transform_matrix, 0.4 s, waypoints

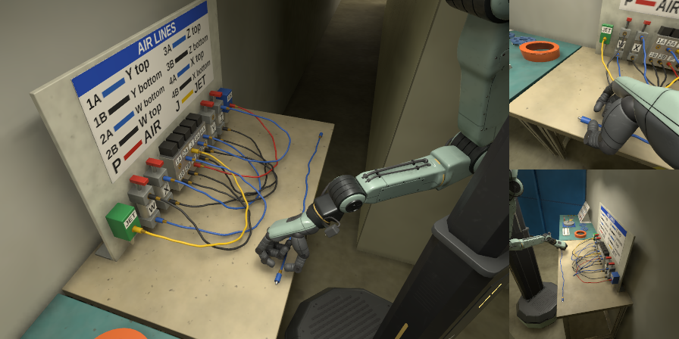R 130 329 23, -31 31 -90, 76 65 -4, 10, tips 22 35 128, 24 77 130, 8 53 90, -13 48 80. Base. Camera -246 604 762, 66 -36 -66, -48 -88 0
matrix: -0.575 0.756 -0.311 0.130 0.691 0.653 0.310 0.329 0.438 -0.037 -0.898 0.023; gripper: 0.010; thumb: 0.022 0.035 0.128; index: 0.024 0.077 0.130; middle: 0.008 0.053 0.090; ring: -0.013 0.048 0.080
base: 0.000 0.000 0.000

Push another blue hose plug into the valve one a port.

matrix: -0.575 0.756 -0.312 0.122 0.690 0.653 0.312 0.337 0.440 -0.036 -0.897 -0.005
